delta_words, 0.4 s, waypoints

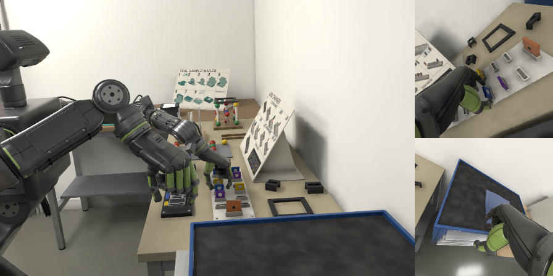R -84 317 654, 0 100 1, 94 0 -33, 36, tips 15 12 124, 15 81 125, 7 44 74, -10 40 66, -21 39 60. L 11 522 1147, 0 100 0, -100 0 -2, 25, tips 15 -19 124, 15 -75 126, 6 -43 74, -10 -40 66, -21 -39 59. Base. Camera 558, -2 29 96, 100 6 0

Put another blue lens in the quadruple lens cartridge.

R right 0 tipaway 0 open 1t499499500i500500500m500500499r500499500l500500500 L left 2 near 2 close 7t500496500i500506500m500500500r500500500l501500500 B500500499
